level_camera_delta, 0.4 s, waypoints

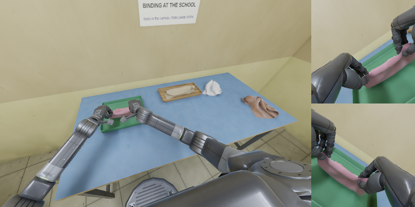R -168 564 477, -31 88 35, -36 -45 82, 1, tips 14 35 125, 20 49 125, 5 52 125, -12 47 122, -28 90 109. L -301 565 440, 9 88 46, 12 45 -88, 1, tips 17 -35 125, 22 -50 126, 4 -52 126, -13 -47 122, -28 -49 109. Base. Camera 664, 0 73 69, 100 0 0

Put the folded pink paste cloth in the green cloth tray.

R505519486496500499499t502516495i500492497m500496498r500500500l500500500 L503517486496500500499t499484495i498510496m500505498r500500500 B500500500
